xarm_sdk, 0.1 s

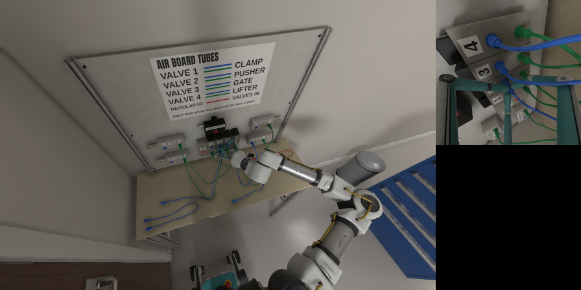R 704 -172 164, 86 37 -36, -51 61 -61, 7, tips 0 -5 164, 10 6 168, -11 5 168. Base. Head -16 53. Camera 216 -30 865, 57 -17 -80, -28 -96 0
arm.set_servo_cartesian([703.6, -171.7, 163.9, -120.8, 45.2, -89.7])
arm.set_gripper_position(33)
arm.move_thumb(0.0, -5.2, 163.8)
arm.move_index(10.2, 5.6, 167.9)
arm.move_middle(-11.4, 4.8, 167.7)
base.move(0.0, 0.0, 0.0)
head.move(-16.5, 53.3)

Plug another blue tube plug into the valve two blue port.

arm.set_servo_cartesian([709.2, -175.3, 167.3, -112.4, 45.0, -89.7])
arm.set_gripper_position(0)
arm.move_thumb(0.0, -2.3, 162.6)
arm.move_index(-0.5, -0.3, 162.0)
arm.move_middle(-0.7, -0.2, 162.0)
base.move(0.0, -0.1, 0.0)
head.move(-16.5, 53.4)
